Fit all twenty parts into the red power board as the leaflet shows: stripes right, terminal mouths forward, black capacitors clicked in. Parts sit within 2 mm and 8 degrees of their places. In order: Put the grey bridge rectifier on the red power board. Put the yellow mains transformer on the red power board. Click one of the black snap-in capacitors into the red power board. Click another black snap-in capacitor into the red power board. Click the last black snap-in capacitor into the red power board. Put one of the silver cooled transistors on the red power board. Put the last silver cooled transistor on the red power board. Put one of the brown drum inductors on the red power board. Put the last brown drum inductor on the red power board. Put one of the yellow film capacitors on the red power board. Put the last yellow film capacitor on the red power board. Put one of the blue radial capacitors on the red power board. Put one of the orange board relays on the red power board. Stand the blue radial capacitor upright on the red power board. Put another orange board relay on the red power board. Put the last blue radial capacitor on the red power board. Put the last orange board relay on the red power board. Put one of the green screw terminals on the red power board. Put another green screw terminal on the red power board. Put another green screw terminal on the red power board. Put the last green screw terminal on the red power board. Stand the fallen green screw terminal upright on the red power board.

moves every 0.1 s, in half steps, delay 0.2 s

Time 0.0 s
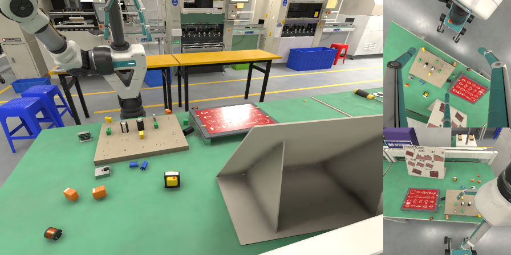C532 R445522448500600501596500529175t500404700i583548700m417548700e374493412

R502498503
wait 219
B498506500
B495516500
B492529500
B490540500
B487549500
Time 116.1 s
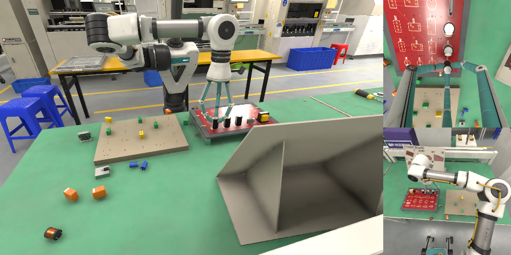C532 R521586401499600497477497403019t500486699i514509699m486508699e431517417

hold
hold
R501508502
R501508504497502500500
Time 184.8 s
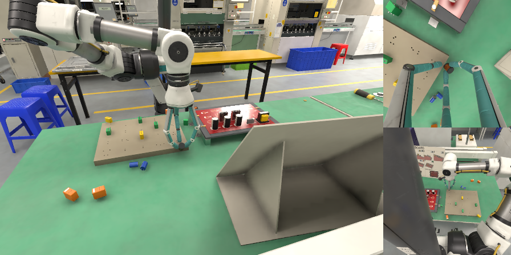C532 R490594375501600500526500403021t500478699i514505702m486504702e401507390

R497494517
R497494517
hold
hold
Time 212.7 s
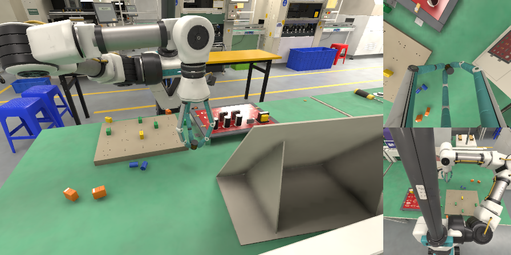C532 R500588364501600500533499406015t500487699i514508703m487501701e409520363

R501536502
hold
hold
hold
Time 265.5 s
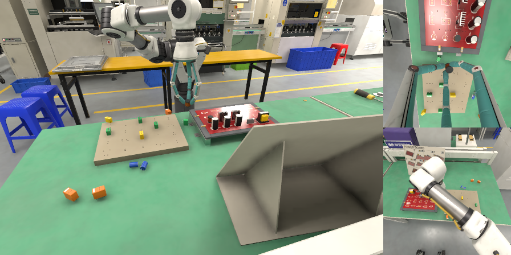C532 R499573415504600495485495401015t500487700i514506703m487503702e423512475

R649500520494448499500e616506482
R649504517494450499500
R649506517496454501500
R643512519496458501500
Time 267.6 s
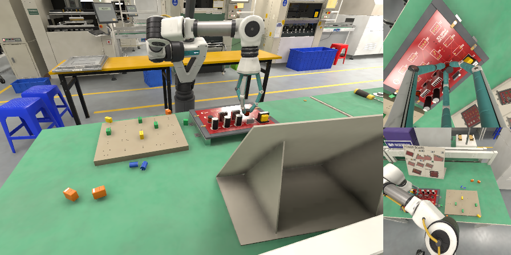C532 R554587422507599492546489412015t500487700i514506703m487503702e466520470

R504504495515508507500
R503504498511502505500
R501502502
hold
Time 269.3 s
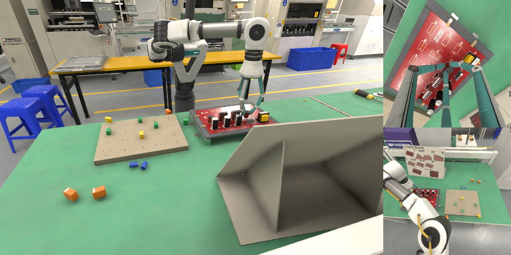C532 R554589421503600500537499407015t500487700i514506703m487503702e474523470

R502498503
R501500504
R500500503
R500502503
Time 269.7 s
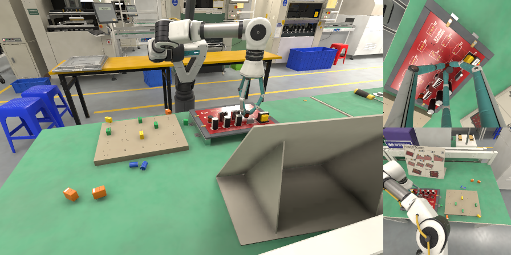C532 R554589421502600500536500407015t500487700i514506703m487503702e475523471

hold
R500502503
hold
hold
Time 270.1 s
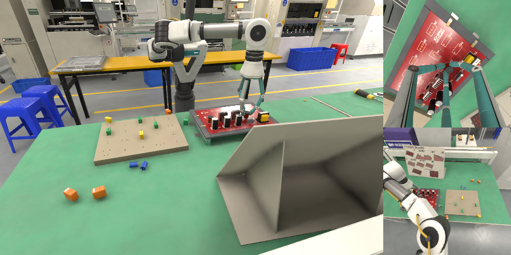C532 R554589421502600500536500407015t500487700i514506703m487503702e474523470

hold
R501500502504498502500
R503500500506498505500
R503502500509498506500
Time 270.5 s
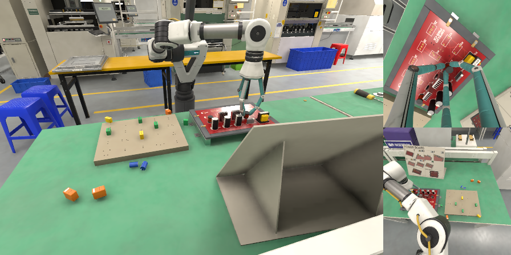C532 R554590421502600500536500407015t500487700i514506703m487503702e474523470

R504500502510498507500
hold
hold
R501500504
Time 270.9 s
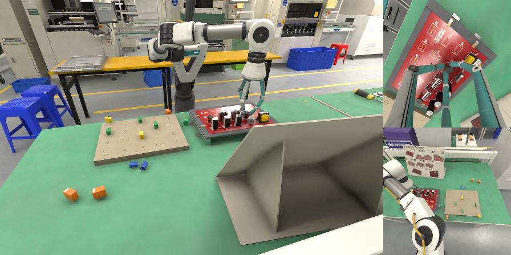C532 R554590421499600505537505407015t500487700i514506703m487503702e479525471

hold
hold
R501502504i493499498m507500498
R499502506i500500501m501500500
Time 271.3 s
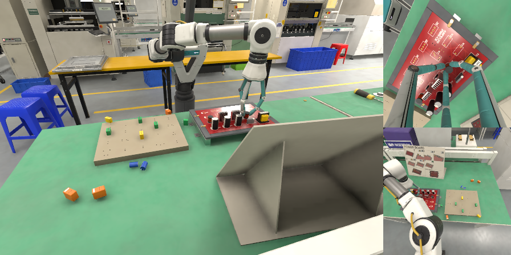C532 R555590422498600507538507408015t500487700i514506703m487503702e482526472

Rt500499500i501501500m499501500
R500494503t500498500i501501500m499502500
R501478502t500497500i501501499m498502500
R498460501t500496500i502502499m498502500e521488512
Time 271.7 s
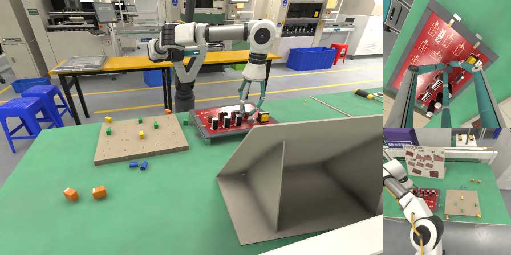C532 R554590422498600507538507408017t500487700i516506703m486503702e481526472

R483444497500506500500t500492500i506505498m494506499e508478511
R461438491498512501500t500492500i505505498m495506498
R425450483498526501500t500496500i502503498m497505498
R397470474497538502500m500502499
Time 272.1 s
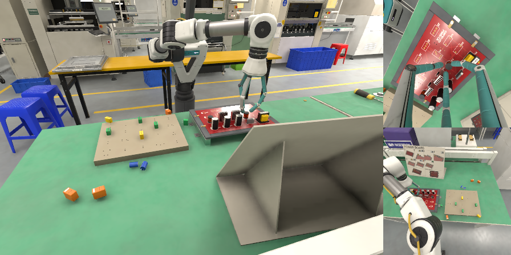C532 R553584421498600507536507407028t500480700i519510702m482507701e482524473

R378484468497550502500t500501500i498499499e394482481
R372492467497556502500t500501500e393482486
R375494468497562502500
R377496471497564502500m501500500
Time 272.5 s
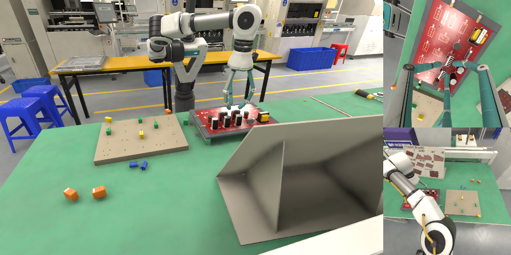C532 R537580416499600505516505401032t500478700i520511700m480511700e469519471

R379498470497568502500
R382498470497568502500e417494501
R382496470497570502500e422494505
R383496472497570502500e424494508
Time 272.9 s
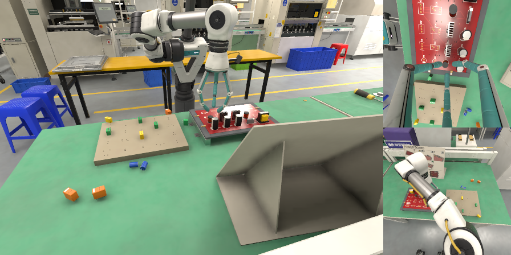C532 R517579410499600504480504402031t500478700i519511700m481511700e451516469

R382496470497572502500e429500508
R380498469497570502500e430502506
R380498469496570501500e434504508
R380500469496568501500e437506512
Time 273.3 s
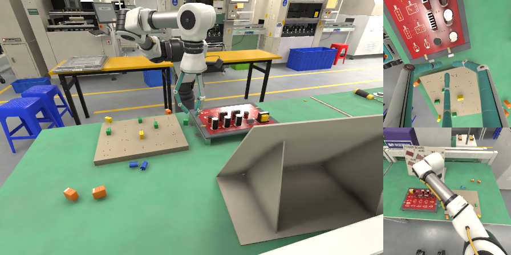C532 R498579405500600502443502418031t500478700i519511700m481511700e438514471

R378502468496566501500e439508512
R376504467497562500500e444510511
R379506470498556501500
R388514473498548501500
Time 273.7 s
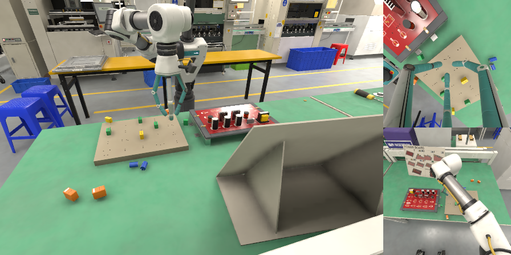C532 R478580398500600500417500444031t500478700i519511700m481511700e426514473

R410528479498538501500
R434538484498528501500
R460538492
R480536497
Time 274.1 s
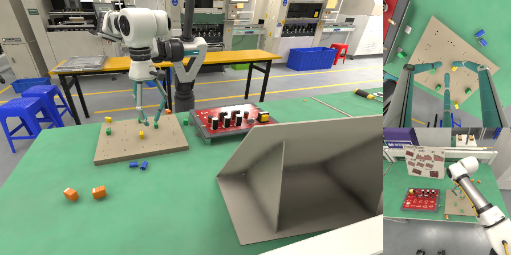C532 R461583393500600500405500468031t500478700i519511700m481511700e417516475

R494526502
R500512503
hold
hold
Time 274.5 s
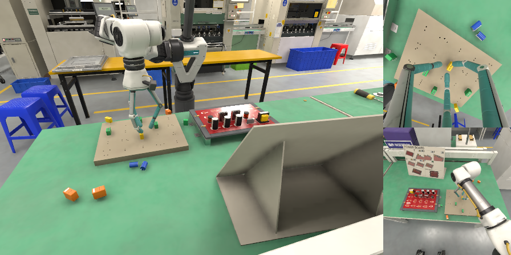C532 R457589392500600500404500473031t500478700i519511700m481511700e414519475

hold
hold
R502496503
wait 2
R502506503499502498500t500495500i504503500m495503500
R502516503500504497500t500491500i507505500m492505500
R502522503i507504500
R501522502e505510494
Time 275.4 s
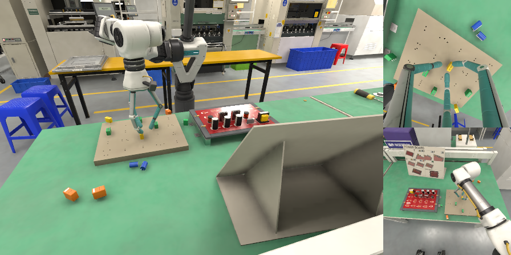C532 R458589392500600499404500473033t500477700i520511700m480511700e414520475

R502516503
R501510504
R501506504
hold
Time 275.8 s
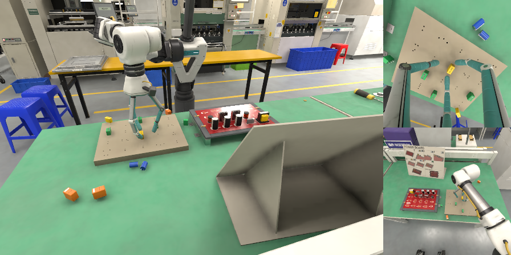C532 R458593392501600500403501474049t500469700i527515700m473516700e413521475

hold
hold
hold
R502498503t500506500i494497500m506497500
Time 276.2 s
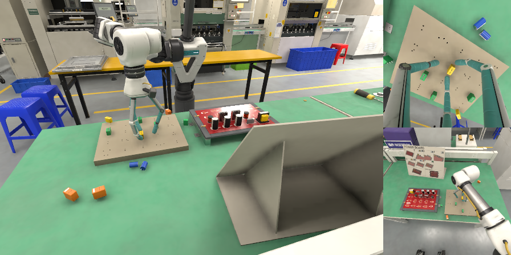C532 R458594392501600500403501474049t500469700i527515700m473516700e413521475

R502500503t500512500i490494500m510494500
Rt500502499i498499499m502498499
R500500503t500506499i492495498m508495498
Rt500503500i497499500m503498500
Rt500504501
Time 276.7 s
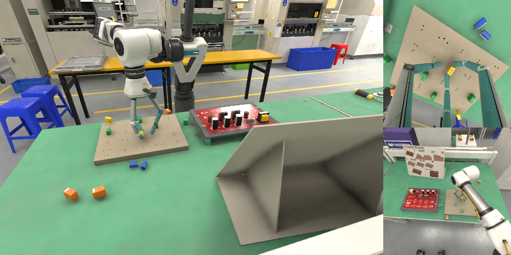C532 R458595392501600500403501474035t500476699i521512699m479512699e413521474

R501494504t500499500i500501500m500501500
R500490503t500504498i493497497m507497497
R501474502t500509497i486493495m514493495
R502454503t500512496i483491494m517491494
R512426506500496500500
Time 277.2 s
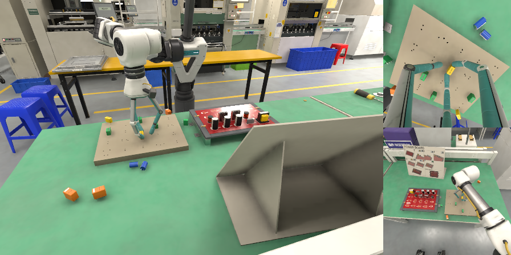C532 R457595392501600500403501474028t500480699i518510699m482510699e413521475

R523408511500490500500
R557408520500480500500e546466499
R591422533500468500500
R620446541498458501500
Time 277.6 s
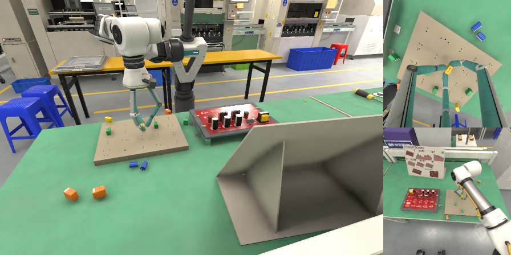C532 R459585393501600500404501472016t500492695i517504698m483504698e415518475

R632462545498452501500
R634478548500448500500e563488488
R636488547500446500500e569490486
R633494546500444500500
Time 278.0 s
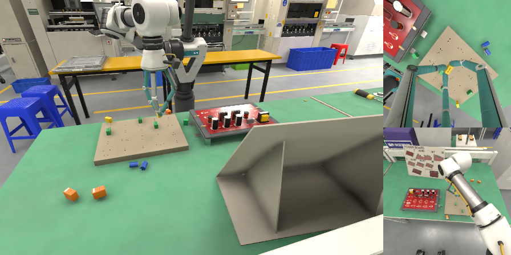C532 R475575398501600499411501454016t500492695i517504698m483504698e422513475

R633496546500440500500
R630500546500438500500
R632500545500438500500e584506486
R629498544500438500500e587504491
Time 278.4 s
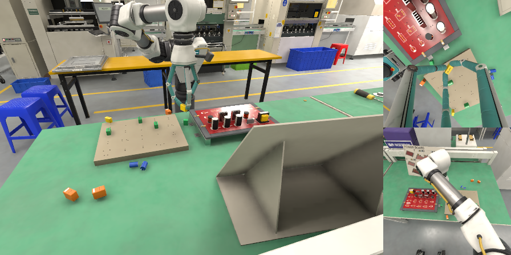C532 R496574405501600500430500429016t500492695i517504698m483504698e433511473

R632496545499438498500
R632498545499438498500
R632500545500440500500
R632500545500440500500e604518500
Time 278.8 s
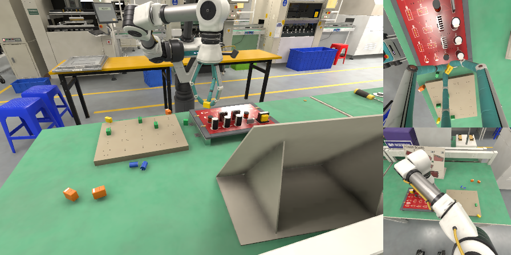C532 R517574412500600500459500409016t500492695i517504698m483504698e446511472

R633500546500442500500e614518506
R636502547500446500500e619520514
R637508548500450500500e622530517
R633518546500456500500e624532523
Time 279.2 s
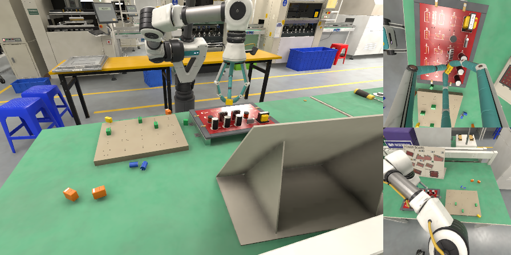C532 R538574419500600500491500400016t500492695i517504698m483504698e463513472

R619526544499462498500
R590542535497470500500
R557554523497480500500
R528556512
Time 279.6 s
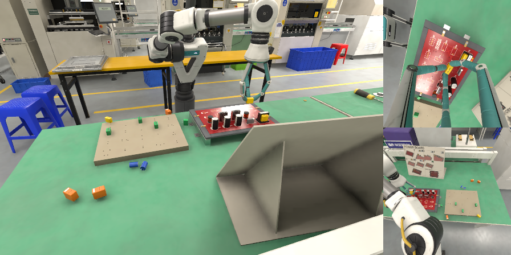C532 R559577427500600501517501402016t500492695i517504698m483504698e482516476

R512548506
R505530504
hold
hold
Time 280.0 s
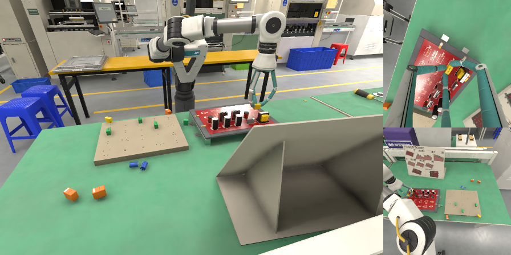C532 R567585429500600500526500403016t500492695i517504698m483504698e486521476

hold
R500498503
hold
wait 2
R498498504
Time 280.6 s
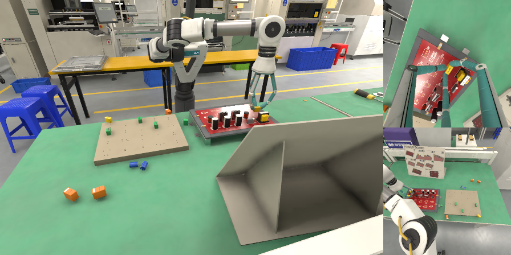C532 R567588429500600499526499403016t500492695i517504698m483504698e486522475

hold
hold
hold
hold
R503500500
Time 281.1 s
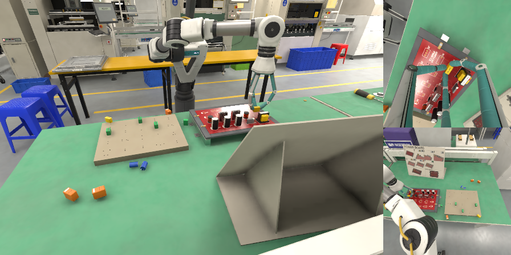C532 R566588429500600499526499403016t500492695i517504698m483504698e486522475

R503502498499498498500
R504504495497498500500
R502504496
hold
hold
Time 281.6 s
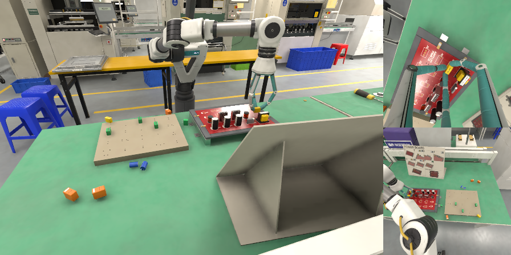C532 R567588428501600499527499404016t500492695i517504698m483504698e486522475

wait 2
R501498502
R500500500499500498500
R500502500
R501504502
R501504502
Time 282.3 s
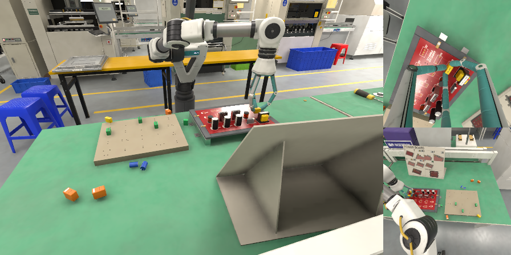C532 R567589428501600498527498404016t500492695i517504698m483504698e486523475

R500506503
R500506503
R500506503
R501508504
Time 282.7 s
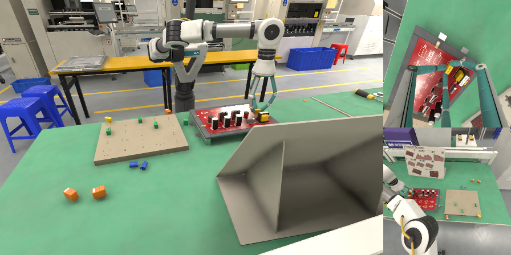C532 R567590428501600498527498404016t500492695i517504698m483504698e485523474

R501508504
R500498503
hold
hold
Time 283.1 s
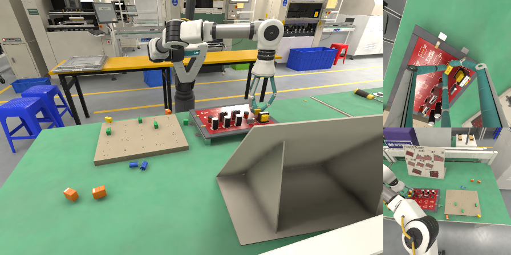C532 R567590428502600498527497404016t500492695i517503697m483503697e485523474

hold
hold
hold
hold
